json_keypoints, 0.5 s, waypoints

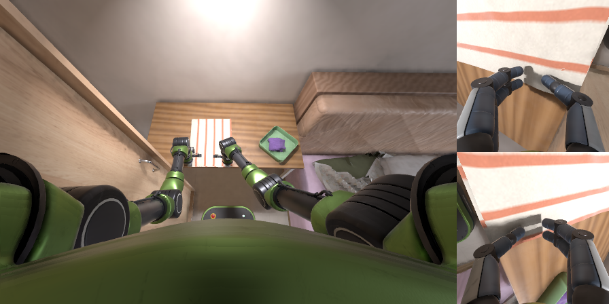R 494 4 806, 43 0 -90, 90 -1 43, 27, tips 0 -21 145, 12 23 147, -12 23 147. L 501 242 805, 42 0 -91, -91 1 -42, 29, tips 0 22 145, 12 -23 146, -12 -23 146. Base. Head 0 66. Camera 93 1 1789, 41 0 -91, 0 -100 0
{"right": {"points": [443.2, 4.0, 914.4, 473.0, 4.1, 795.8, 515.8, 3.4, 816.0], "thumb": [0.0, -21.5, 144.7], "index": [11.5, 22.8, 146.6], "middle": [-11.5, 23.1, 146.8]}, "left": {"points": [449.9, 242.5, 914.3, 478.6, 242.1, 795.2, 522.7, 241.8, 815.8], "thumb": [0.0, 22.3, 144.8], "index": [11.5, -23.3, 146.4], "middle": [-11.5, -23.5, 146.4]}, "base": [0.0, 0.0, 0.000], "head": [0.000, 1.152]}

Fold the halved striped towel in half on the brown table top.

{"right": {"points": [427.8, 4.1, 908.9, 454.4, 4.1, 788.8, 503.2, 3.5, 811.7], "thumb": [0.0, -28.8, 146.6], "index": [11.5, 22.7, 146.7], "middle": [-11.5, 23.9, 146.9]}, "left": {"points": [434.9, 243.0, 909.2, 461.3, 242.7, 789.1, 509.6, 242.4, 811.6], "thumb": [0.0, 27.5, 146.3], "index": [11.5, -24.1, 146.5], "middle": [-11.5, -24.3, 147.0]}, "base": [-0.2, 0.0, 0.000], "head": [0.001, 1.151]}
